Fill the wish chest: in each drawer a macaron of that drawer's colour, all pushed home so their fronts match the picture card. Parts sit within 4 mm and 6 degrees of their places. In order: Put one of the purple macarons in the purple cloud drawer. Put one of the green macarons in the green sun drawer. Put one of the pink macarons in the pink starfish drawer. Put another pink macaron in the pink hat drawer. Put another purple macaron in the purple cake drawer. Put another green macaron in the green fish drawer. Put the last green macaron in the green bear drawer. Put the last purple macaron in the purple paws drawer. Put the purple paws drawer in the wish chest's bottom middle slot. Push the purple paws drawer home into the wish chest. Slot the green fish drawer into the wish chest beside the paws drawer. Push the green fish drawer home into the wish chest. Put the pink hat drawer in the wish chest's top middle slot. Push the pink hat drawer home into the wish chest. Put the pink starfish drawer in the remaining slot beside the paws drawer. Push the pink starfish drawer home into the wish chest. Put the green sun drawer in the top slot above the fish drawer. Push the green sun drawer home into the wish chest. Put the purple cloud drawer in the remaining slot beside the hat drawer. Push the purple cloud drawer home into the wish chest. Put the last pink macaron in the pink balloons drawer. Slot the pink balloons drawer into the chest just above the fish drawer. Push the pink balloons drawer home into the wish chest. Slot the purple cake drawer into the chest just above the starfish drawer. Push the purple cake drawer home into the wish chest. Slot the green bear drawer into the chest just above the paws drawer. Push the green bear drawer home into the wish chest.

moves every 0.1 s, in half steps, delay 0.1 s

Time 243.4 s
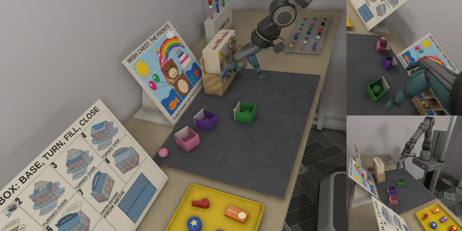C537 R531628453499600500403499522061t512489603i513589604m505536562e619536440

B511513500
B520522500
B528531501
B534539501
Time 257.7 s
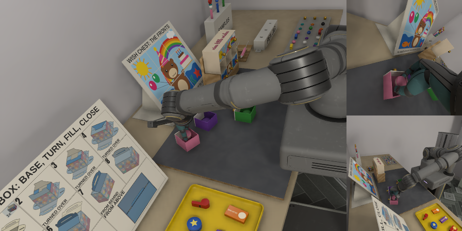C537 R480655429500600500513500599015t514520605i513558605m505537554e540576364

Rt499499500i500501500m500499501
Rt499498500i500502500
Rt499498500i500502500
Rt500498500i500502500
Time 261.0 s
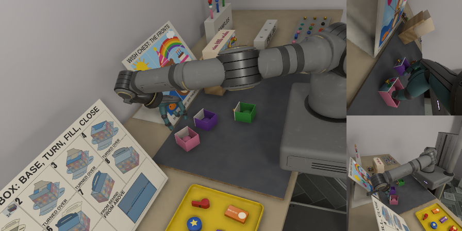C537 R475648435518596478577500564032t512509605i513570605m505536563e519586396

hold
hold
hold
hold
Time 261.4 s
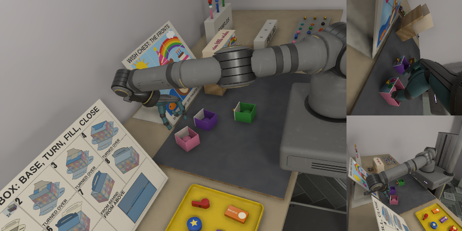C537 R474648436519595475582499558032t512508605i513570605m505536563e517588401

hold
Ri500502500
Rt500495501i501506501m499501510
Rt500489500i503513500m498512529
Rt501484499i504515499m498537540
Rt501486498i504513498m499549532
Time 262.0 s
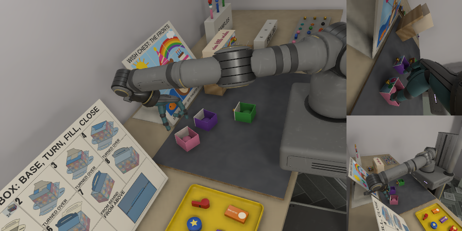C537 R474648436518595475582499558046t512501605i514579606m504540582e517588401

Rm500542515
Rt500496499m500522502
Rm500510500
Rm500504500
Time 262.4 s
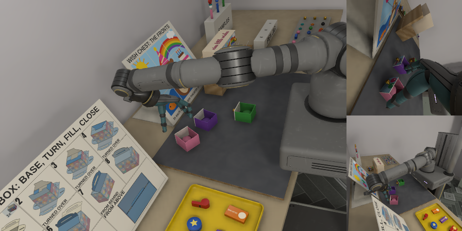C537 R474648436518595475582499558081t513490603i517590604m503587605e517588401

hold
R502504501t500502501i500496502m500499500
R506514498t500506502i500494502m500498500
R507528494t500504501i500496501m500495499
R508538492498502501500t500504501m500498500
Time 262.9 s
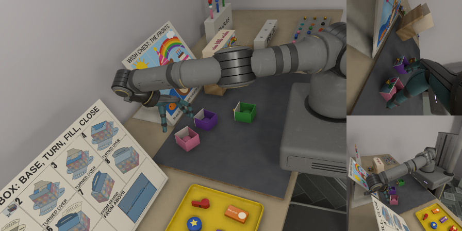C537 R474648436519595475582499558081t513491604i517586605m503588606e517588401

R508542492m500499500
R510542491t500503500i500500499m500496500
R510540491t500504500i500501499
R510536491m500495500
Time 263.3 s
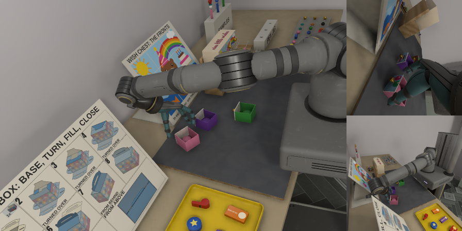C537 R475654434518595474582500557075t513495605i517581607m503585605e517590400

R508526492m500497500
Ri501503498
Ri501507498
Rt500505500i500504499m500498500
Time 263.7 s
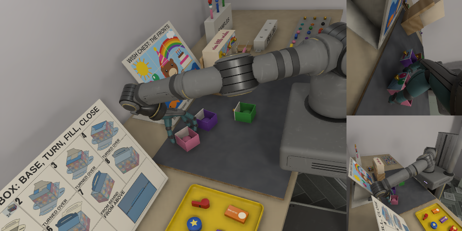C537 R477659433518595474582500557068t513499605i517579607m504580605e518591398

R501500502t500504500i500503498m500495500
Ri500501499m500495500
R501500502t500503500i500501499m500495500
Rt500503500i500503499m500495500
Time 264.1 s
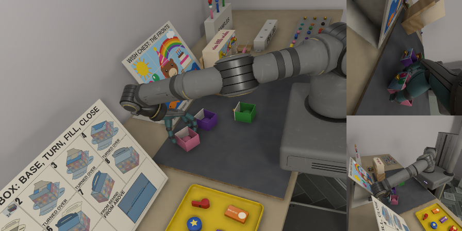C537 R477660433518595474582500557063t513503605i517580607m504576605e518591398

Rt500503500i500503498m500495500
Rt500503500i500504498m500495500
Rt500503500i500508498m500495500
Rt500503500m500495500
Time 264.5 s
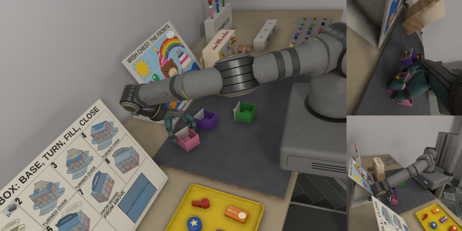C537 R477660433518595474582500557057t513506605i517579607m504571605e518591398

Rt500499500m499500500
Rt500504500i501500500m500499500
Rt500508499i500495501m500498499
Rt500510499
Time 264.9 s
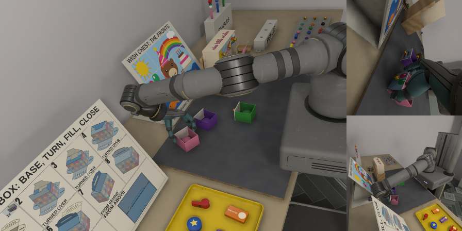C537 R477660433518595474582500557059t513506605i517586605m503569605e518591398

Ri500495501m500495499
Ri500496500m500492499
Rt499506500
Ri500498500
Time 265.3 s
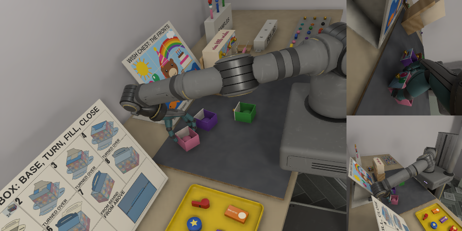C537 R477660433518595474582500557052t514510604i518578607m503570605e518591398

Rt498508499m501492499
Ri500499500
hold
hold
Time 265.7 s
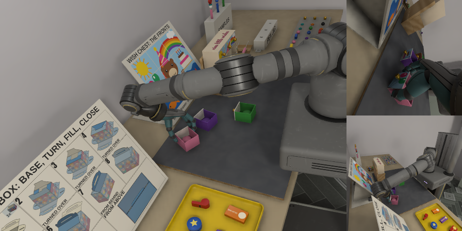C537 R477660433518595474582500557051t513510604i518577607m503570605e518591398

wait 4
Rt500504500m500495499
Rt500501500m500499500
Rt500499500i500501500m500501500
Rt500499500i500502500m500502500
Rt500498500i500503500m500502500
Rt500497500i500503500m500503500
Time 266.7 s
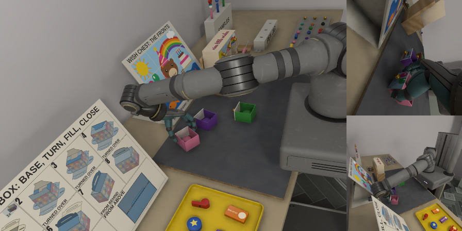C537 R477660433518595474582500557054t513508604i518578606m503572605e518591398

Rt500491500i500507499m500508500
hold
hold
Ri500499500
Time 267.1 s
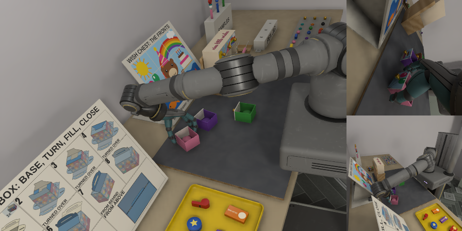C537 R477660433518595474582500557069t513500604i518585606m503579606e518591398

hold
Ri500497500
Ri500497500
Ri500497500
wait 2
R501498502500504500500
R501498502501508498500t500504500m500498500
Rt500506500i500497499m500495500
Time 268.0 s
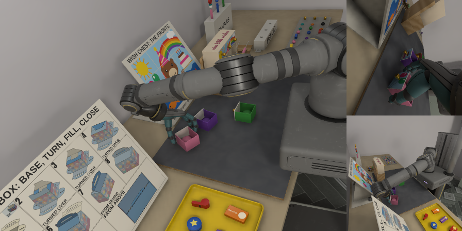C537 R477660433518595474582500557068t513499604i517580606m503580605e518591398

Rt500506500
R502500501500502500500t500506500i500497500m500495500
Rt500506500i500495500m500495500
Rt500505500i500494500m500495500
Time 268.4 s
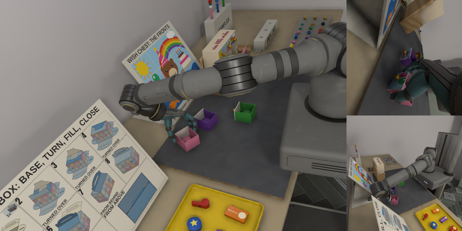C537 R477660433518595474584498554058t513505604i517577605m503575605e517592399

R500500500t500505500m500495500
Rt499500500i500495500m500499500
Ri500495500
Rt500503500i500499500m500499499
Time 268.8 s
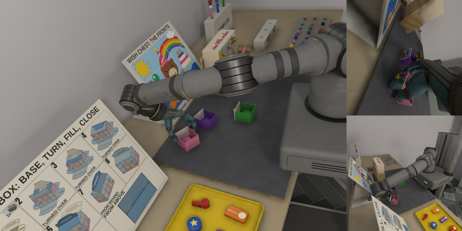C537 R477660433518595474584499554050t513508604i517571605m503571606e517592399

Rt501509500i500497500m500497499
Rt501513499i500496500m500496499
Rt501511499i500495500
Ri500494500m500496500
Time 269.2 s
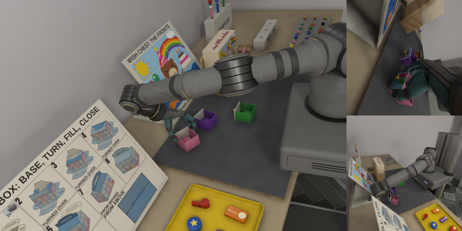C537 R477660433518595474584499554048t513510604i517570605m503571605e517592399

Ri500493500
R501496502
R501484502500498500500
R500468500500494500500
R499444498500488500500e506474477
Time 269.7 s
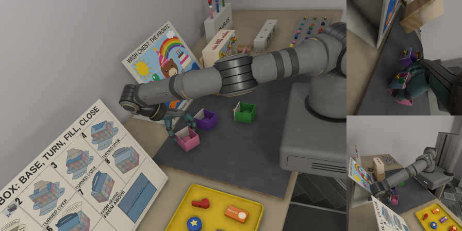C537 R477659433518595474584499554048t513510604i518570605m503570605e517592399

R499424498500480500500
R496418501500470500500
R495422504500460500500
R494434508500452500500
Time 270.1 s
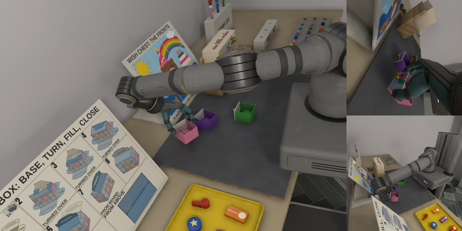C537 R476650432520595476579499561048t513510604i518570605m503570605e519587395

R493446512500448500500
R492456515499446498500
R492464515499446498500
R492470515499446498500
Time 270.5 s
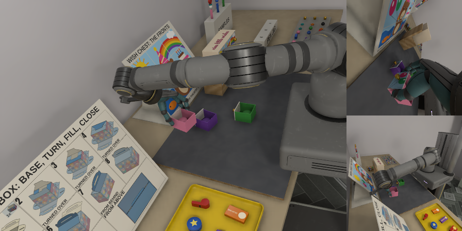C537 R475641434525595482561499580048t513510604i518570605m503570605e521581390

R494476514500446500500
R494480516500446500500e524478460
R496484516500446500500
R497486513500446500500
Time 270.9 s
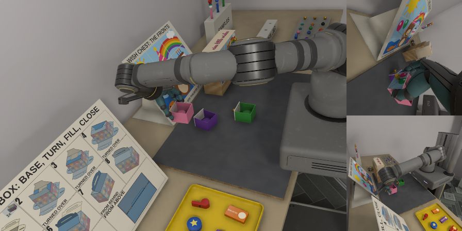C537 R474636436530595490532499595048t513510604i518570605m503570605e525576383

R501490510500446500500
R501490510500446500500
R503492512502446499500
R504492513500446500500
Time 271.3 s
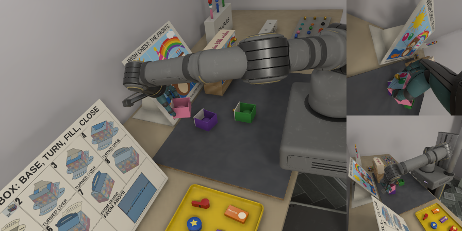C537 R474635438532595499504499600048t513510604i518570605m503570605e530571378

R506492513500446500500
R506492513500446500500
R508492512501448502500
R506494513501448502500
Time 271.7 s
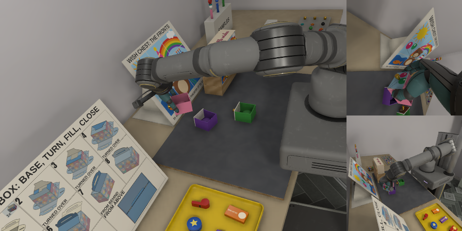C537 R475634440531595507479499598048t513510604i518570605m503570605e534567375

R506494515500448500500
R506496515500446500500
R508496514502446499500
R508496514500446500500
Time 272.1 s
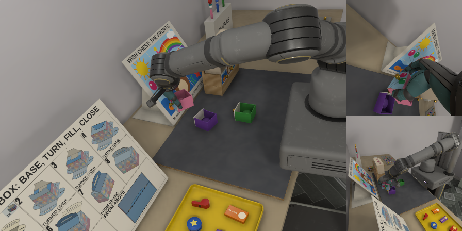C537 R475633442528595516453499588048t513510604i518570605m503570605e539560374

R508496514500446500500
R509498516500448500500
R509498516500448500500
R509498516501452502500
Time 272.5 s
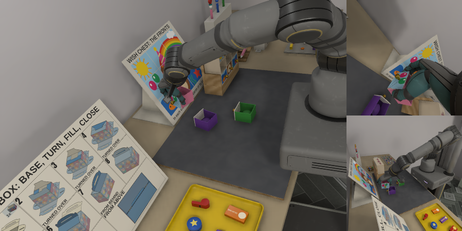C537 R476632444522595523429499571048t513510604i518570605m503570605e544552378

R508498514501456502500
R508498514500462500500
R505498511500468500500
R503498510500474500500
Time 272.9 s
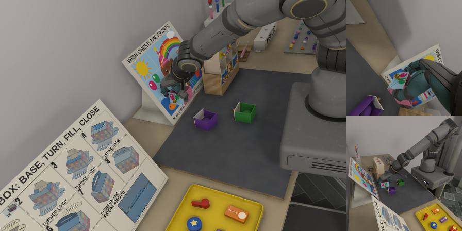C537 R478632447515595529413499549048t513510604i518570605m503570605e548543387

R502498508500480500500
R502498506500486500500
hold
hold
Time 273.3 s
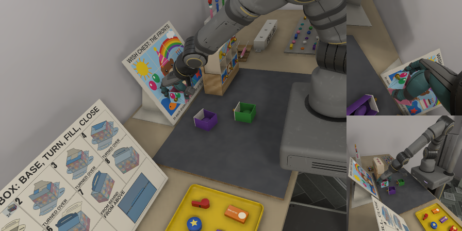C537 R478632448512595530409498540048t513510604i518570605m503570605e550541391

hold
hold
R501500502500496500500
R501502504500490500500
R503502503500482500500
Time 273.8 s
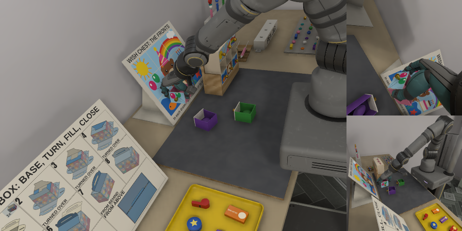C537 R478632448511595531408499539048t513510604i518570605m503570605e550540392

R504502505498474501500
R507500504498466501500
R509500504498462501500
R512500505500458500500
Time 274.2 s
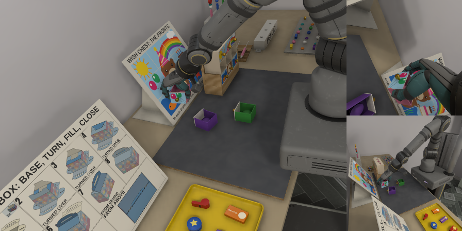C537 R479633449507595531403499525048t513510604i518570605m503570605e553536401

R512500507500458500500
R513500509500460500500
R515498508500464500500
R515496508501468502500
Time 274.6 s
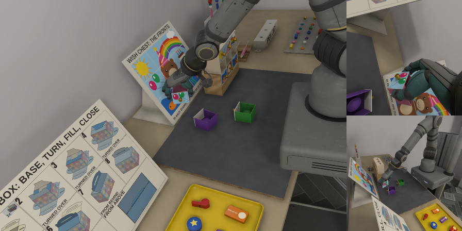C537 R480633449501595532400499506048t513510604i518570605m503570605e556534412

R516498506498470501500
R517500508498470501500
R517502508498470501500
R520502511498468501500
